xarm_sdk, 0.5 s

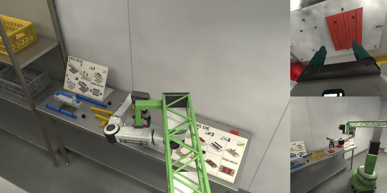R 709 178 90, 0 0 -100, 49 87 0, 84. Base. Camera -596 148 1475, 76 1 -65, 0 -100 -1
arm.set_servo_cartesian([709.0, 177.6, 90.4, -180.0, 0.1, 150.5])
arm.set_gripper_position(758)
base.move(0.0, 0.0, 0.0)

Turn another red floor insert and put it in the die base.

arm.set_servo_cartesian([741.0, 116.7, 95.7, -179.9, 0.0, 132.9])
arm.set_gripper_position(792)
base.move(0.3, 0.1, 0.0)
